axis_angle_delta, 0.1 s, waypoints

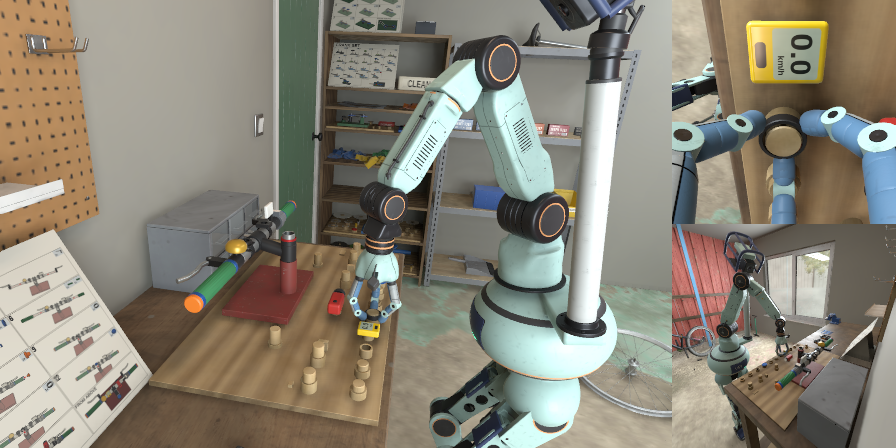R 319 217 918, 1 0 -100, 86 -51 1, 31, tips 0 -24 146, 20 11 146, -21 12 146. Base. Camera 283 1038 1410, 14 -93 -34, -98 -17 5

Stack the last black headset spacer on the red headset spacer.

position: 0.0 0.0 0.2; rotation: -0.09 -0.09 0.99 0.6; gripper: 1.6; thumb: 0.0 1.1 -0.4; index: -1.2 -0.6 -0.5; middle: 1.2 -0.7 -0.5
base: 0.0 0.1 0.0
